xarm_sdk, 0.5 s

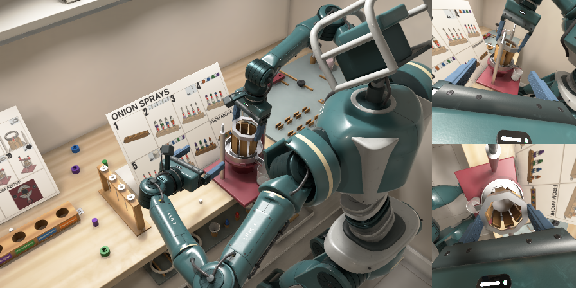R 362 88 182, 16 5 -99, 99 2 16, 87. L 327 282 203, 25 -95 -21, -97 -25 0, 109. Base. Camera -398 806 1057, 58 -46 -67, -64 -77 -3
right.set_servo_cartesian([361.6, 87.8, 182.2, 170.9, -2.9, 91.5])
right.set_gripper_position(671)
left.set_servo_cartesian([327.1, 282.1, 203.0, 180.0, -78.1, -75.5])
left.set_gripper_position(839)
base.move(0.0, 0.0, 0.0)

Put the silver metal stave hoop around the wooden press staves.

right.set_servo_cartesian([365.4, 89.1, 182.5, 170.9, -2.9, 91.5])
right.set_gripper_position(619)
left.set_servo_cartesian([327.1, 282.5, 203.0, 180.0, -78.1, -75.4])
base.move(0.0, -0.1, 0.0)
